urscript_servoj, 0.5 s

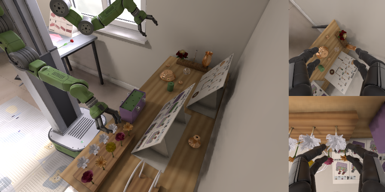R joints -1 -14 31 62 -1 -39 -64, 594 -189 860, 71 -11 -69, 15 99 0, 52, tips 18 -35 146, 18 34 147, -18 34 147, -18 -34 147. L joints 34 -13 46 91 147 98 -27, 511 538 1095, 53 41 -74, 58 46 67, 95, tips 18 56 147, 18 -55 147, -18 -55 147, -18 55 147. Torso joints 848. Base. Camera 909 -557 1535, -26 66 -70, 92 38 2
servoj([-0.0176, -0.2521, 0.5459, 1.0794, -0.0106, -0.6748, -1.1099]) # right
rq_move(149) # right
set_thumb([0.018, -0.035, 0.146]) # right
set_index([0.018, 0.034, 0.147]) # right
set_middle([-0.018, 0.034, 0.147]) # right
set_ring([-0.018, -0.034, 0.147]) # right
servoj([0.5931, -0.2247, 0.8040, 1.5899, 2.5588, 1.7035, -0.4657]) # left
rq_move(63) # left
set_thumb([0.018, 0.056, 0.147]) # left
set_index([0.018, -0.055, 0.147]) # left
set_middle([-0.018, -0.055, 0.147]) # left
set_ring([-0.018, 0.055, 0.147]) # left
set_torso([0.848])
set_base([0.000, 0.000, 0.0000])

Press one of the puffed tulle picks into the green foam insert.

servoj([-0.0176, -0.2503, 0.5440, 1.0767, -0.0113, -0.6710, -1.1103]) # right
rq_move(201) # right
set_thumb([0.018, -0.021, 0.146]) # right
set_index([0.018, 0.020, 0.147]) # right
set_middle([-0.018, 0.020, 0.147]) # right
set_ring([-0.018, -0.020, 0.147]) # right
rq_move(62) # left
set_index([0.018, -0.056, 0.147]) # left
set_ring([-0.018, 0.056, 0.147]) # left
set_base([0.000, 0.000, -0.0002])
